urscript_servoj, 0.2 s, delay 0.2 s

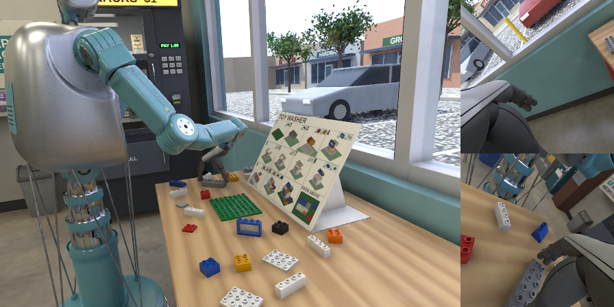R joints 27 29 -22 78 69 -95 -100, 401 -240 30, 1 0 -100, -40 92 -1, 96, tips 15 -12 123, 21 106 124, 4 106 125. L joints 18 -6 -27 137 -18 -115 15, 396 103 243, 0 0 -100, -100 0 0, 96, tips 15 12 123, 21 -106 124, 4 -106 125. Torso joints 319. Base. Camera -250 -1079 385, 65 72 -24, 73 -68 -7
servoj([0.4731, 0.4976, -0.3811, 1.3622, 1.2080, -1.6657, -1.7369]) # right
rq_move(0) # right
set_thumb([0.015, -0.012, 0.123]) # right
set_index([0.021, 0.106, 0.124]) # right
set_middle([0.004, 0.106, 0.125]) # right
servoj([0.3178, -0.1105, -0.4742, 2.3893, -0.3202, -2.0095, 0.2565]) # left
rq_move(0) # left
set_thumb([0.015, 0.012, 0.123]) # left
set_index([0.021, -0.106, 0.124]) # left
set_middle([0.004, -0.106, 0.125]) # left
set_torso([0.319])
set_base([0.000, 0.000, 0.0000])

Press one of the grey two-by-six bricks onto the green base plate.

servoj([0.4732, 0.4887, -0.3888, 1.3284, 1.1985, -1.6448, -1.7621]) # right
set_thumb([0.015, -0.010, 0.124]) # right
set_index([0.021, 0.104, 0.125]) # right
set_middle([0.004, 0.103, 0.125]) # right
set_base([0.000, 0.000, -0.0002])
